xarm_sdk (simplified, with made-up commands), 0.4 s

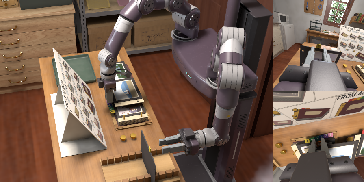R 486 -35 934, 0 0 -100, -5 -100 0, 18. L 393 390 1018, 100 -6 -1, -6 -100 1, 28. Base. Camera 842 1343 2129, -26 -73 -63, -95 32 2
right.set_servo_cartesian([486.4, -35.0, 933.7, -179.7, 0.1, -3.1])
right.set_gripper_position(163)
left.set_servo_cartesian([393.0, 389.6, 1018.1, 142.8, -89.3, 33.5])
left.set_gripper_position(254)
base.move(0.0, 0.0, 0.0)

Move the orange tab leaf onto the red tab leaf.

right.set_servo_cartesian([481.6, -92.0, 933.8, -180.0, 0.2, -3.2])
right.set_gripper_position(80)
left.set_servo_cartesian([393.0, 389.8, 1018.1, 140.5, -89.2, 35.8])
base.move(0.2, 0.1, 0.0)
